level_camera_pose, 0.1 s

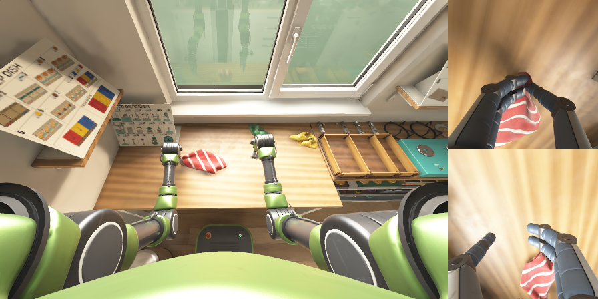R 186 807 469, -7 100 -1, -14 -2 -99, 53, tips 0 -55 145, 12 14 147, -12 14 147. L -289 866 459, 1 100 -2, -33 2 94, 0, tips 0 11 145, 12 -1 145, -12 0 146. Base. Head 0 58. Camera 1708, 0 85 53, 100 0 0
R546702367493600499486498401053t500500500i500500500m500500500 L428717365501600498467502594000t500500500i500500500m500500500 B500500500 E500500

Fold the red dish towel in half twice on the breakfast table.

Ri500501500 L426718365501600498467502594000t500473484i500521488m500523487
